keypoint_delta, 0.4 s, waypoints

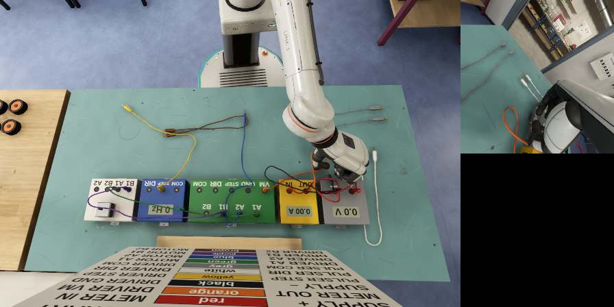R 273 708 182, -2 96 -27, 100 0 -6, 4, tips 24 48 154, 25 85 157, 9 62 105, -14 57 94, -30 56 85. Base. Camera 774, -4 95 32, 100 5 0

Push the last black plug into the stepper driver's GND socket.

R500504500505500498496500499t500500500i500500500m500500500r500500500l500500500 B500500500
